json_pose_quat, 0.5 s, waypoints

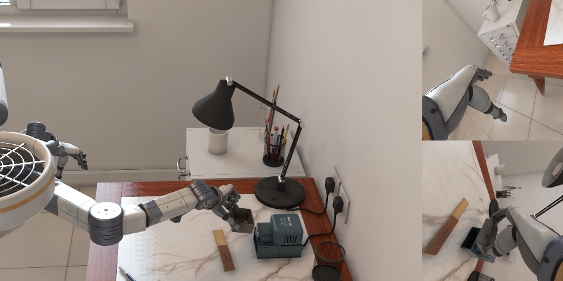R 475 -532 127, 46 -44 -77, 69 72 0, 69, tips 15 4 124, 24 88 125, 6 89 125, -10 43 56, -22 42 51. L 372 80 40, 0 0 -100, -100 0 0, 96, tips 15 12 123, 21 -106 124, 4 -106 125, -13 -107 122, -28 -104 102. Camera -665 -1366 1252, 66 54 -53, 65 -76 3
{"right": {"position": [0.475, -0.532, 0.127], "rotation": [0.313, 0.352, 0.873, -0.126], "gripper": 0.069, "thumb": [0.015, 0.004, 0.124], "index": [0.024, 0.088, 0.125], "middle": [0.006, 0.089, 0.125], "ring": [-0.010, 0.043, 0.056], "little": [-0.022, 0.042, 0.051]}, "left": {"position": [0.372, 0.080, 0.040], "rotation": [0.000, -0.707, 0.707, 0.000], "gripper": 0.096, "thumb": [0.015, 0.012, 0.123], "index": [0.021, -0.106, 0.124], "middle": [0.004, -0.106, 0.125], "ring": [-0.013, -0.107, 0.122], "little": [-0.028, -0.104, 0.102]}}

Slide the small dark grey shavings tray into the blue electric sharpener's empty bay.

{"right": {"position": [0.479, -0.533, 0.071], "rotation": [0.370, 0.348, 0.849, -0.146], "gripper": 0.055, "thumb": [0.015, 0.019, 0.124], "index": [0.023, 0.080, 0.125], "middle": [0.006, 0.081, 0.125], "ring": [-0.010, 0.044, 0.055], "little": [-0.022, 0.042, 0.050]}}
